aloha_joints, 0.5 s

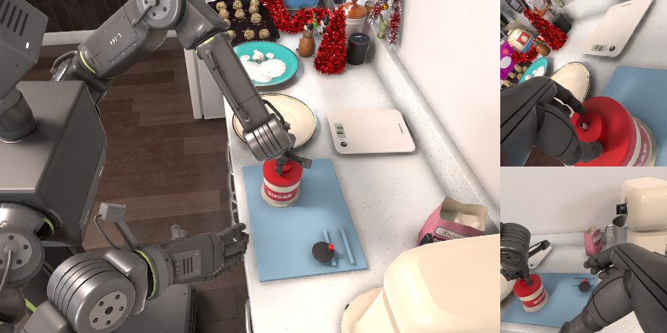R joints 51 87 -16 140 -80 55 -101, 381 -175 284, 6 76 -65, 100 -5 4, 81, tips 13 -10 103, 18 89 104, 3 90 105, -11 90 102, -24 88 86. L joints 134 0 -142 94 113 -75 134, 523 96 117, 0 1 -100, -37 -93 -1, 20, tips 11 -17 104, 14 -62 105, 5 -37 53, -9 -36 47, -18 -35 43. Torso joints 705. Base. Camera 439 -471 784, 1 64 -77, 100 -1 0
[2.346, -0.005, -2.483, 1.639, 1.978, -1.310, 2.339, 0.25, 0.011, -0.017, 0.104, 0.014, -0.062, 0.105, 0.005, -0.037, 0.053, -0.009, -0.036, 0.047, -0.018, -0.035, 0.043, 0.887, 1.520, -0.284, 2.442, -1.399, 0.959, -1.768, 1.00, 0.013, -0.010, 0.103, 0.018, 0.089, 0.104, 0.003, 0.090, 0.105, -0.011, 0.090, 0.102, -0.024, 0.088, 0.086, 0.705, 0.000, 0.000, 0.000]

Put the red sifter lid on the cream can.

[2.423, 0.259, -2.483, 1.977, 1.446, -0.870, 1.885, 0.06, 0.014, -0.038, 0.099, 0.015, -0.041, 0.099, 0.005, -0.037, 0.053, -0.009, -0.036, 0.047, -0.018, -0.035, 0.043, 0.890, 1.506, -0.286, 2.438, -1.407, 0.971, -1.766, 1.00, 0.013, -0.010, 0.103, 0.018, 0.089, 0.104, 0.003, 0.089, 0.105, -0.011, 0.090, 0.102, -0.024, 0.088, 0.086, 0.705, 0.000, 0.000, 0.000]
